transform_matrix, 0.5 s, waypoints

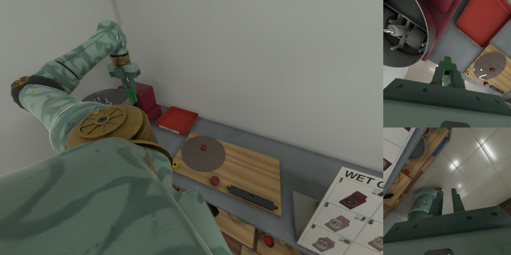R 498 -361 145, 0 0 -100, 10 -100 0, 22. L 107 693 305, 1 -1 -100, 85 -53 1, 17. Base. Head 64 43. Camera 110 75 598, 32 66 -68, 90 -44 0
right matrix: 0.995 0.095 -0.002 0.498 0.095 -0.995 -0.002 -0.361 -0.002 0.002 -1.000 0.145; gripper: 0.022
left matrix: 0.527 0.850 0.006 0.107 0.850 -0.527 -0.008 0.693 -0.003 0.009 -1.000 0.305; gripper: 0.017
base: 0.000 0.000 0.000
head: 1.119 0.752

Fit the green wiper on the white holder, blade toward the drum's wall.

right matrix: 0.995 0.095 -0.003 0.498 0.095 -0.995 -0.002 -0.361 -0.003 0.002 -1.000 0.145
left matrix: 0.769 0.639 0.001 -0.065 0.639 -0.769 0.003 0.770 0.003 -0.002 -1.000 0.304; gripper: 0.000
